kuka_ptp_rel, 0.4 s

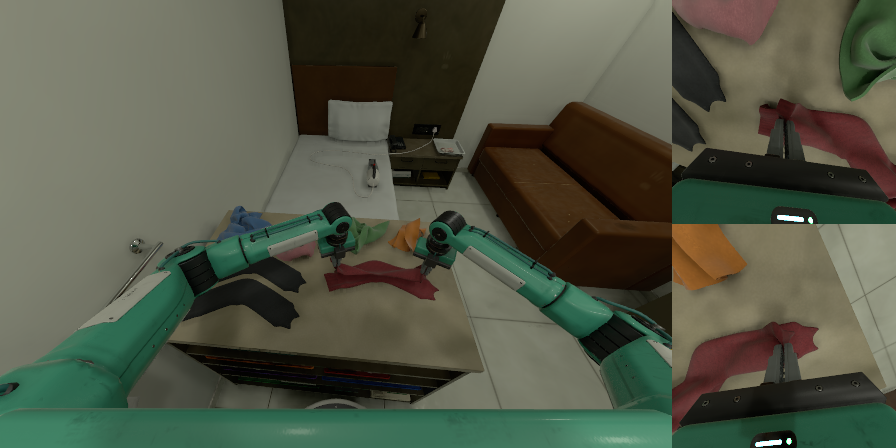R joints 40 46 -51 101 58 -94 70, 556 -298 876, 0 0 -100, -48 -88 0, 3. L joints 59 14 -76 83 59 -92 83, 588 -1 877, 0 0 -100, 31 -95 0, 4. Torso joints 723. Base. Head 0 45. Camera 137 -2 1517, 70 0 -71, 0 -100 0

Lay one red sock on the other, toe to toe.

R: PTP_REL {A1 -1.33, A2 0.89, A3 -1.58, A4 0.48, A5 -0.62, A6 2.51, A7 0.66}
R: GRIP(0.4)
L: PTP_REL {A1 -1.59, A2 0.08, A3 -0.84, A4 0.31, A5 -1.31, A6 1.26, A7 0.60}
L: GRIP(0.0)
